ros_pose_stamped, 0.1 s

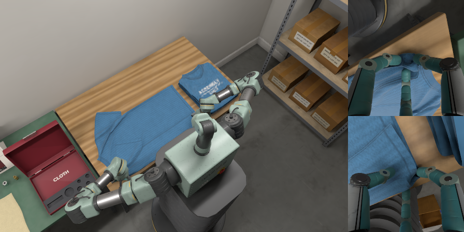R 308 -298 827, 11 0 -99, -85 -51 -9, 46, tips 0 -31 147, 26 15 147, -27 16 147. L 302 295 827, 11 0 -99, 0 100 0, 25, tips 0 23 144, 16 -9 143, -16 -9 143. Base. Camera -277 410 2445, 38 -32 -87, -61 -79 2
right_pose: {position: {x: 0.3078, y: -0.2980, z: 0.8266}, orientation: {x: -0.868, y: 0.494, z: -0.045, w: 0.028}}
right_gripper: {position: 0.0457}
right_thumb: {thumb_x: 0.0000, thumb_y: -0.0307, thumb_z: 0.1466}
right_index: {index_x: 0.0264, index_y: 0.0154, index_z: 0.1469}
right_middle: {middle_x: -0.0269, middle_y: 0.0159, middle_z: 0.1468}
left_pose: {position: {x: 0.3016, y: 0.2946, z: 0.8273}, orientation: {x: -0.002, y: 0.998, z: -0.001, w: 0.055}}
left_gripper: {position: 0.0245}
left_thumb: {thumb_x: 0.0000, thumb_y: 0.0234, thumb_z: 0.1443}
left_index: {index_x: 0.0160, index_y: -0.0092, index_z: 0.1432}
left_middle: {middle_x: -0.0164, middle_y: -0.0094, middle_z: 0.1433}
base: {forward: 0.0000, left: 0.0000, turn_left: 0.000}

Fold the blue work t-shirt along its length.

right_pose: {position: {x: 0.3076, y: -0.2981, z: 0.8356}, orientation: {x: -0.868, y: 0.494, z: -0.045, w: 0.028}}
right_gripper: {position: 0.0458}
right_thumb: {thumb_x: 0.0000, thumb_y: -0.0310, thumb_z: 0.1467}
right_index: {index_x: 0.0263, index_y: 0.0154, index_z: 0.1470}
right_middle: {middle_x: -0.0275, middle_y: 0.0164, middle_z: 0.1464}
left_pose: {position: {x: 0.3015, y: 0.2947, z: 0.8363}, orientation: {x: -0.002, y: 0.998, z: -0.001, w: 0.055}}
left_gripper: {position: 0.0301}
left_thumb: {thumb_x: 0.0000, thumb_y: 0.0244, thumb_z: 0.1451}
left_index: {index_x: 0.0184, index_y: -0.0105, index_z: 0.1452}
left_middle: {middle_x: -0.0193, middle_y: -0.0111, middle_z: 0.1452}
